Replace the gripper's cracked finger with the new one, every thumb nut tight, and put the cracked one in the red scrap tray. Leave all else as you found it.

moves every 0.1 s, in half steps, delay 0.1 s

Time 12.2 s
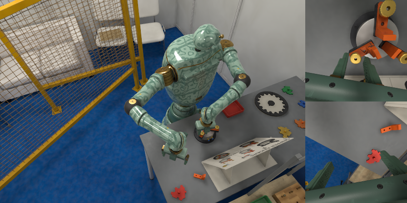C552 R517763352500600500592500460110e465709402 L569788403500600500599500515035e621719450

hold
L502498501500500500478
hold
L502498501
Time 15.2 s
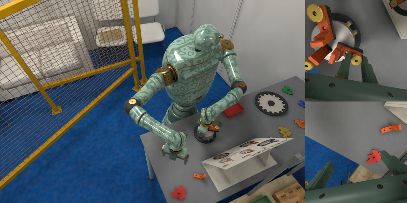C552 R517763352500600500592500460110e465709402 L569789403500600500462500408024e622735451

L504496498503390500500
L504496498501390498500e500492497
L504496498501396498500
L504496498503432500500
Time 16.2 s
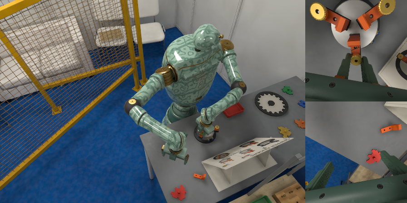C552 R517763352500600500592500460110e465709402 L569789403500600500557500418024e621736451

hold
hold
hold
L502500501500500500500
hold
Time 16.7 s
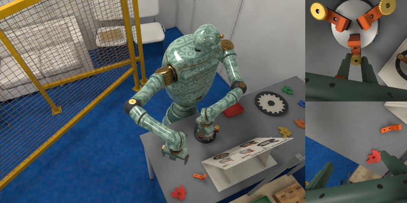C552 R517763352500600500592500460110e465709402 L569789403500600500558500418024e621736451

hold
hold
L502500501500502500511
hold
L499498502
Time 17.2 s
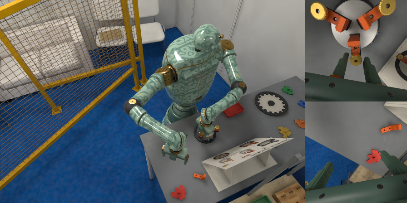C552 R517763352500600500592500460110e465709402 L569789403500600500558500418035e621736451

L499498502500530500500
L500496500500574500500
L503496500498602499500
L502498501497610500500
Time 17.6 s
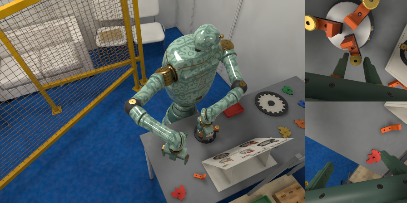C552 R517763352500600500592500460110e465709402 L569789403500600500528500404035e622734451

L502500501499610502500
L499500502500610500500
L499498502498610499500
L499498502497610500500
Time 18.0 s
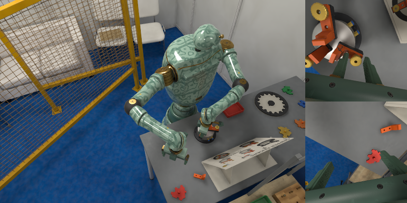C552 R517763352500600500592500460110e465709402 L569789403500600500451500413035e622729450

L502500501499610502500e501488498
L500498500500612500500
L499500502500610500500
L499498502499610502500
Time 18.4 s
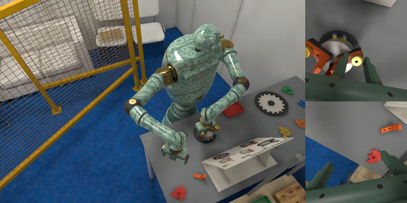C552 R517763352500600500592500460110e465709402 L569789403500600500403500474035e622725450

L502500501499610502500
L502500501497610500500
L499498502497610500500
L499498502500610500500e496492499
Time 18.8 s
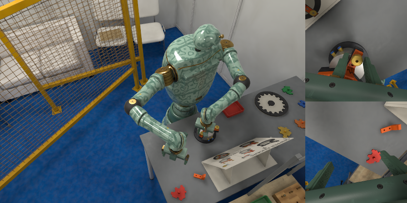C552 R517763352500600500592500460110e465709402 L569789403500600500414500551035e621722450

L500498500500610500500
L499500502499610502500
L499500502499610502500
L500500503500612500500
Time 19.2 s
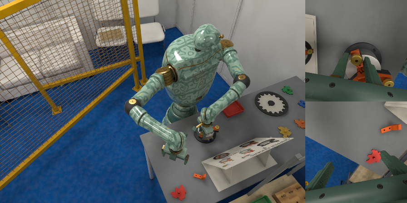C552 R517763352500600500592500460110e465709402 L569789403500600500475500597035e621720450

L500498500500612500500
L500498500499610502500
L499500502499610502500
L500500503499610502500
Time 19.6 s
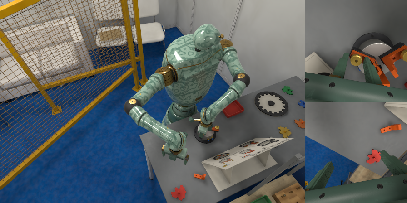C552 R517763352500600500592500460110e465709402 L569789403500600500553500585035e620717450

L500500503498610499500
L502498501498608499500e500498500
L500498500500582500500
L500500500500540500500
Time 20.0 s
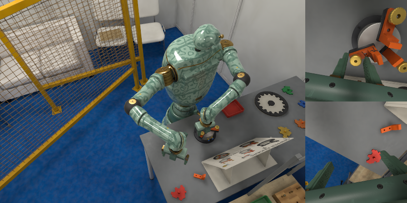C552 R517763352500600500592500460110e465709402 L569789403500600500597500524035e620716450

hold
L499498502500500500486
hold
L502498501
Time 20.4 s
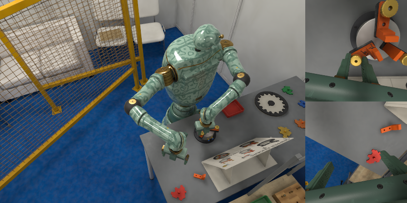C552 R517763352500600500592500460110e465709402 L569789403500600500599500515025e619716450

L502498501500472500500
L502498501500430500496
L502498501500400500500
L502498501500390500500
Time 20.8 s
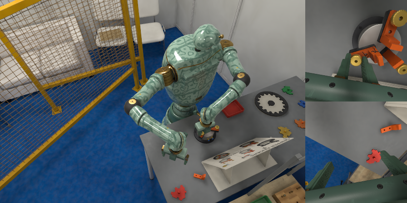C552 R517763352500600500592500460110e465709402 L569789403500600500589500545025e620716450

L502498501503388500500
L502498501503388500500
L502498501501388498500
L502498501501390498500
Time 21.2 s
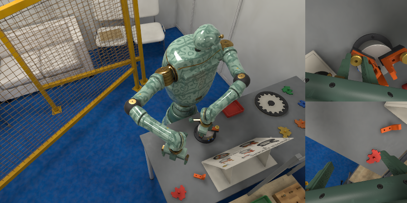C552 R517763352500600500592500460110e465709402 L569789403500600500530500595025e620718450

L502498501501390498500
L502498501500390500500e503514500
L502498501502390501500
L502498501502390501500
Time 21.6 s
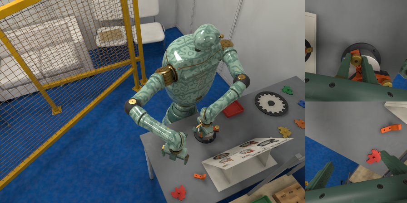C552 R517763352500600500592500460110e465709402 L569789403500600500453500589025e621719450

L502496501503388500500
L502496501503390500500
L502496501500390500500e503518500
L502496501500390500500
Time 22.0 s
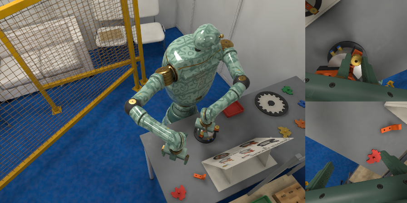C552 R517763352500600500592500460110e465709402 L569789403500600500404500529025e621722450

L502496501500388500500
L502496501502388501500
L502496501502388501500
L502496501503390500500
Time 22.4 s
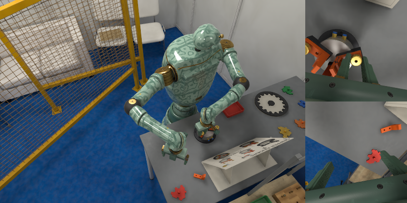C552 R517763352500600500592500460110e465709402 L569789403500600500413500451025e622726450

L502496501501390498500
L502496501501390498500
L502496501503390500500
L502496501502390501500e499524502
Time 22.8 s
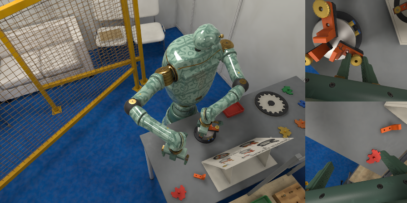C552 R517763352500600500592500460110e465709402 L569789403500600500473500404025e622729451

L501496498502390501500
L501496498503390500500
L501496498501418498500
L501496498500458500500
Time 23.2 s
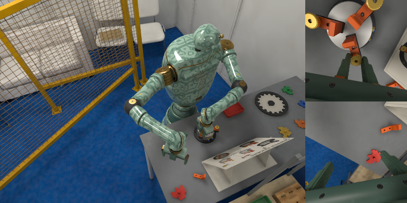C552 R517763352500600500592500460110e465709402 L569789403500600500548500412025e622734451

hold
hold
L500500500500500500500
hold
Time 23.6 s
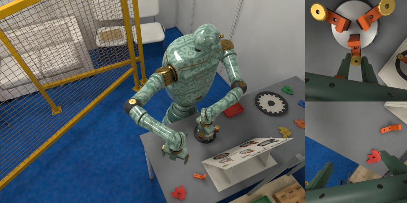C552 R517763352500600500592500460110e465709402 L569789403500600500557500418025e621735451

hold
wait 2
L500500500500500500500
hold
hold
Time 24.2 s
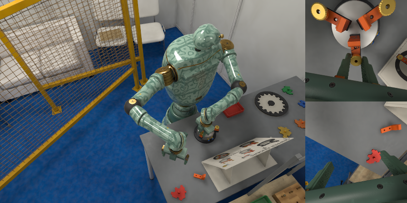C552 R517763352500600500592500460110e465709402 L569789403500600500558500419025e621735451

hold
L500500500500502500510
hold
hold
L499498502500500500500
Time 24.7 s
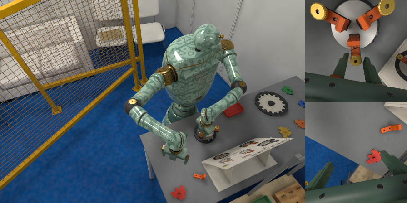C552 R517763352500600500592500460110e465709402 L569789403500600500558500418035e621735451

L499498502500514500500
L502496501499556502500
L502496501497592500500
L500498500497608500500
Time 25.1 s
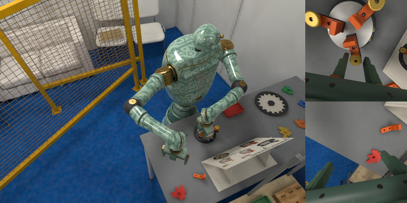C552 R517763352500600500592500460110e465709402 L569789403500600500535500406035e622733451

L499498502498612499500
L499498502500612500500
L499498502499610502500
L500500500499610502500
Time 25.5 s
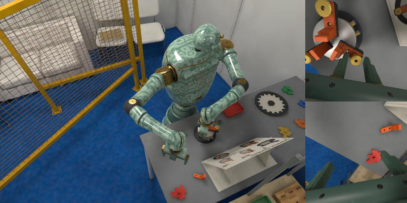C552 R517763352500600500592500460110e465709402 L569789403500600500458500409035e622728450

L502500501497610500500
L499498502497610500500e501488498
L500498503500610500500
L502500501500610500500
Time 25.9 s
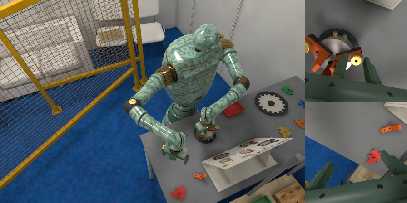C552 R517763352500600500592500460110e465709402 L569789403500600500406500466035e622725450

L500500500500610500500
L499500502497610500500
L499498502499610502500
L500498503499610502500
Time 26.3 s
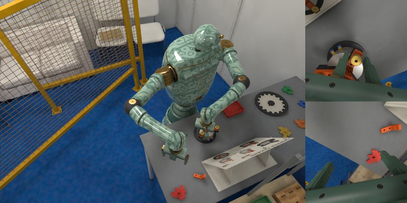C552 R517763352500600500592500460110e465709402 L569789403500600500410500544035e621722450

L500498500499610502500
L502500501500610500500
L500500500498610499500e497496500
L499500502499610502500
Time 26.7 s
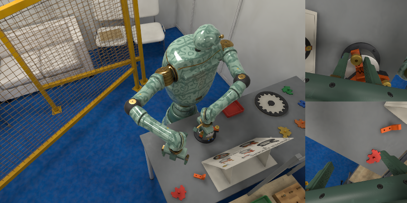C552 R517763352500600500592500460110e465709402 L569789403500600500468500595035e621719450

L499500502499610502500
L502498501499610502500
L499498502500610500500
L499498502498610499500
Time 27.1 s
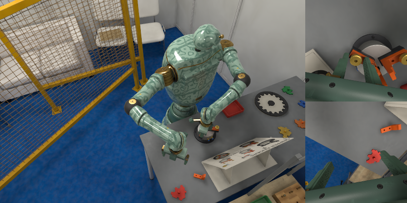C552 R517763352500600500592500460110e465709402 L569789403500600500546500589035e620717450

L499500502497610500500
L500500503499610502500
L502498501500596500500
L500498500500558500500
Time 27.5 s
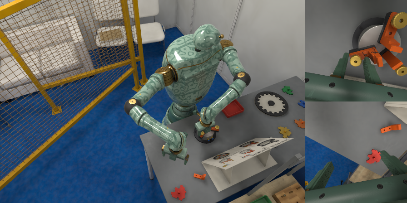C552 R517763352500600500592500460110e465709402 L569789403500600500595501531035e620715450

L500500500500520500500
hold
L502500501500500500486
hold
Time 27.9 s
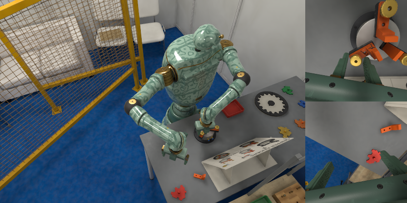C552 R517763352500600500592500460110e465709402 L569789403500600500599500514035e619715450

hold
hold
L500498503501486498500
L500498503501446498500
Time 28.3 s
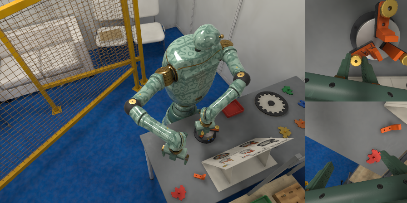C552 R517763352500600500592500460110e465709402 L569789403500600500599500515025e620715450

L502498501501408498500
L502498501500392500500e506514499
L502498501500390500500
L502498501500388500500
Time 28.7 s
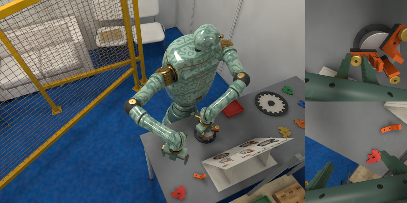C552 R517763352500600500592500460110e465709402 L569789403500600500571500570025e620716450

L502498501500390500500
L502498501503390500500
L502498501503390500500
L502498501500388500500
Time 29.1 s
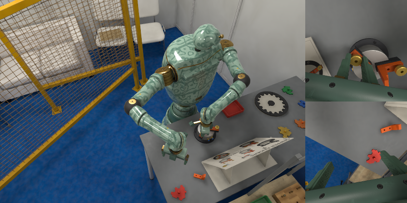C552 R517763352500600500592500460110e465709402 L569789403500600500499500600025e620718450

L502498501500390500500
L500498503501390498500
L500498503503390500500e500516500
L500496503503390500500
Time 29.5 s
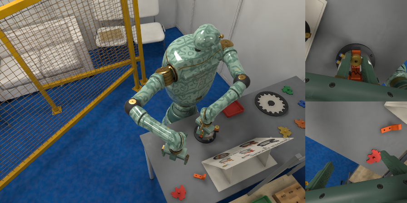C552 R517763352500600500592500460110e465709402 L569789403500600500428500569025e621720450

L500496503502388501500
L500496503500388500500
L500496503500390500500
L500496503502390501500
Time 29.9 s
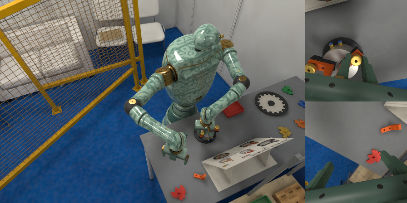C552 R517763352500600500592500460110e465709402 L569789403500600499400500497025e622723450

L500496503502388501500
L500496503503388500500e502522501
L502496501503390500500
L502496501502390501500
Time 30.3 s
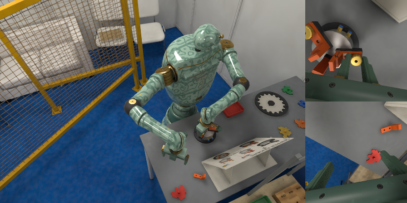C552 R517763352500600500592500460110e465709402 L569789403500600500432500427025e622726450

L500496500502390501500
L500496500503390500500
L500496500501390498500
L500496500501388498500
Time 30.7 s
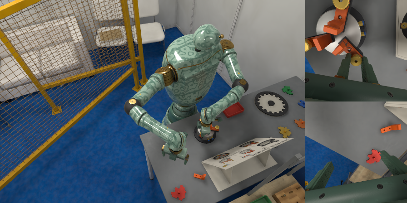C552 R517763352500600500592500460110e465709403 L569789403500600500505500400025e622730451

L500496500502402501500
L500496500502442501500
hold
L500496500500498500500
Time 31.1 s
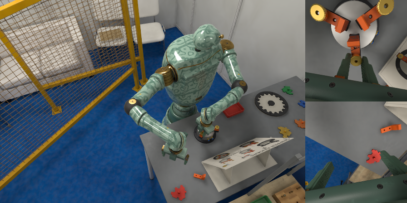C552 R517763352500600500592500460110e465709402 L569789403500600500557500418025e622733451

hold
hold
L500500500500500500500
hold
hold
hold
L500500500500500500500
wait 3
L500500500500500500510
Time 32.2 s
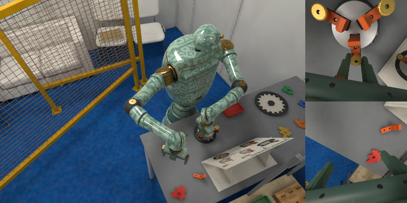C552 R517763352500600500592500460110e465709402 L569789403500600500558500418025e622733451

hold
hold
hold
L500498503500504500500
L500496503499538502500
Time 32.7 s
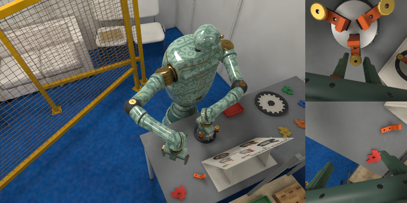C552 R517763352500600500592500460110e465709402 L569789403500600500558500418035e621733451

L500496500497580500500
L500496500497604500500
L499498502498610499500
L500500503500610500500
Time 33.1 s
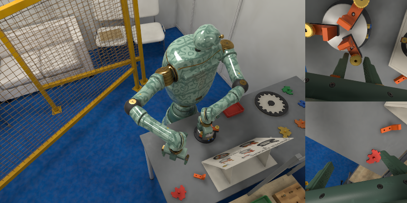C552 R517763352500600500592500460110e465709402 L569789403500600500514500401035e622730451

L499500502500612500500
L500498500499610502500
L500498500497610500500
L502500501497610500500
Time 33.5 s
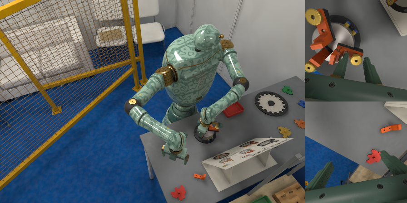C552 R517763352500600500592500460110e465709402 L569788403500600500439500421035e622726450

L500498503499610502500e501490498
L500498503500610500500
L500500500500610500500
L500500500497610500500
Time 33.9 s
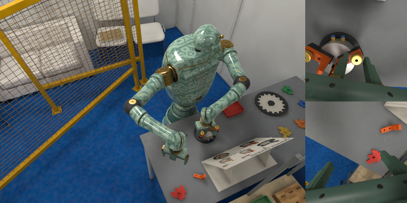C552 R517763352500600500592500460110e465709402 L569788403500600500401500488035e622723450

L499500502499612502500
L502498501499612502500
L500498500499610502500
L499500502498610499500
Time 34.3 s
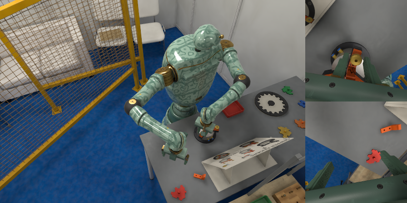C552 R517763352500600500592500460110e465709402 L569789403500600500422500562035e621720450

L499500502498610499500
L500498503500610500500
L502498501499610502500e501500498
L500500500499610502500
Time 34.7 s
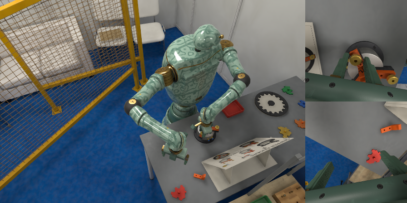C552 R517763352500600500592500460110e465709402 L569788403500600500489500599035e620717450

L499500502500610500500
L499498502500610500500
L499498502500610500500
L502500501499610502500
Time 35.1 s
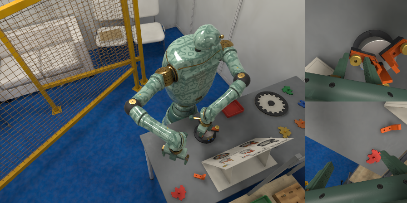C552 R517763352500600500592500460110e465709402 L569788403500600500564500577035e620716450

L502500501499608502500
L502500501500576500500
hold
L499498502500506500500
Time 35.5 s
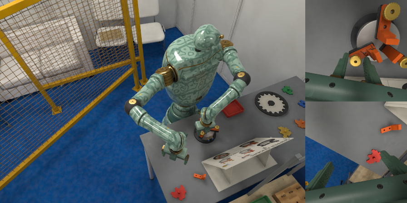C552 R517763352500600500592500460110e465709402 L569789403500600500599500517035e620714450

L499498502500500500486
hold
hold
hold
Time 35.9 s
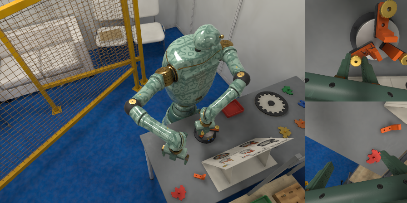C552 R517763352500600500592500460110e465709402 L569788403500600500599500514025e619714450

L500500500500496500500
L500500500500464500500
L500498500500422500500
L502498501500396500500
L502498501500390500500
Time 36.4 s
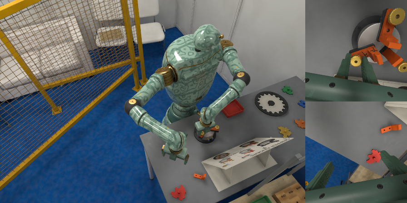C552 R517763352500600500592500460110e465709402 L569788403500600500592500540025e619715450

L502498501501388498500
L502498501503390500500e504516501
L502498501503390500500
L503498502500388500500
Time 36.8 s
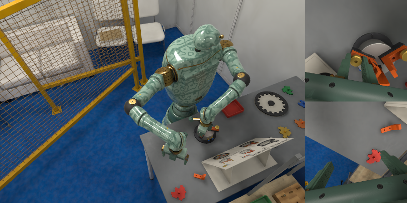C552 R517763352500600500592500460110e465709402 L569788403500600500536500593025e620716450

L503498502501390498500
L503498502501390498500
L502498504501388498500
L502498504503388500500
